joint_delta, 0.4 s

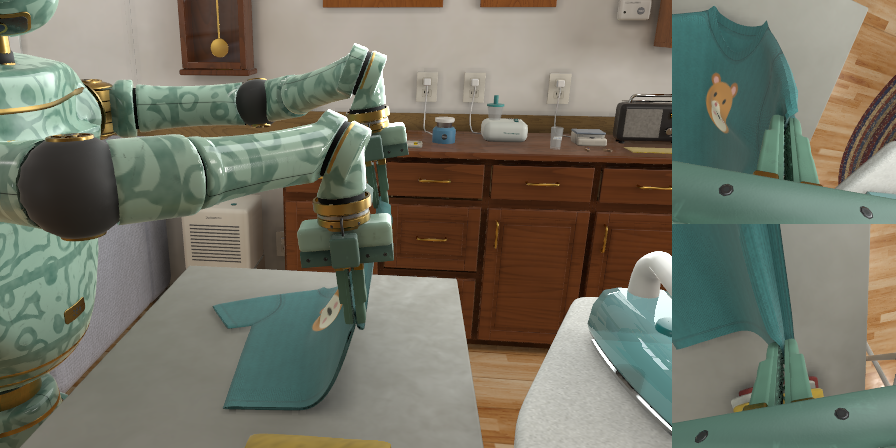R joints 104 23 -93 74 120 -103 -9, 619 -137 141, 12 -1 -99, 99 4 12, 4. L joints 101 22 -73 70 119 -123 1, 636 151 207, 16 1 -99, 98 6 16, 4. Torso joints 258. Base. Camera 675 -825 487, -11 94 -31, 99 12 0

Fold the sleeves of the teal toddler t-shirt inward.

R547510512525499486531498 L549514511538501490517499 B500500500
